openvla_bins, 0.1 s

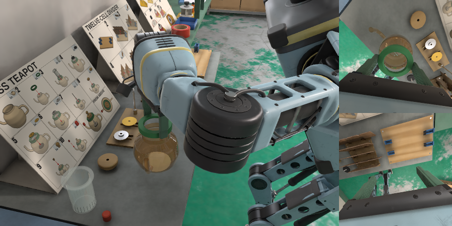R 119 -407 1153, 0 82 58, 23 -56 79, 110. L -38 26 762, 0 82 58, -45 -51 73, 89. Base. Camera 1409, 0 -82 -58

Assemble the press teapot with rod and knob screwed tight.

128 128 128 128 128 128 255 128 130 129 128 128 128 185 128 128 128
